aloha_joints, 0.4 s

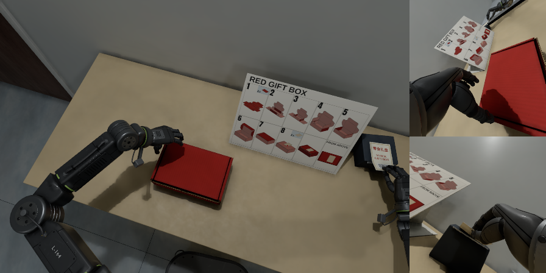R joints 61 67 -96 53 57 50 43, 615 -513 92, 80 29 -52, 52 6 85, 0, tips 12 35 104, 17 44 105, 3 44 105, -10 42 102, -24 41 92. L joints 74 66 -72 103 100 -56 -24, 523 231 146, 4 -7 -100, -56 82 -8, 72, tips 12 3 105, 18 -81 106, 4 -82 105, -11 -82 102, -23 -82 89. Torso joints 648. Base. Camera 220 43 1027, 38 8 -92, 21 -98 0
[1.286, 1.146, -1.254, 1.796, 1.754, -0.972, -0.418, 0.90, 0.012, 0.003, 0.105, 0.018, -0.081, 0.106, 0.004, -0.082, 0.105, -0.011, -0.082, 0.102, -0.023, -0.082, 0.089, 1.065, 1.169, -1.680, 0.918, 0.993, 0.869, 0.751, 0.00, 0.012, 0.035, 0.104, 0.017, 0.044, 0.105, 0.003, 0.044, 0.105, -0.010, 0.042, 0.102, -0.024, 0.041, 0.092, 0.648, 0.000, 0.000, 0.000]

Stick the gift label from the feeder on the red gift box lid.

[1.285, 1.145, -1.255, 1.794, 1.754, -0.972, -0.418, 0.90, 0.013, 0.003, 0.105, 0.018, -0.081, 0.106, 0.004, -0.082, 0.105, -0.011, -0.082, 0.102, -0.023, -0.081, 0.089, 1.069, 1.180, -1.678, 0.937, 0.992, 0.861, 0.748, 0.00, 0.014, 0.047, 0.099, 0.017, 0.037, 0.102, 0.003, 0.042, 0.104, -0.010, 0.041, 0.101, -0.023, 0.040, 0.092, 0.648, 0.000, 0.000, 0.000]
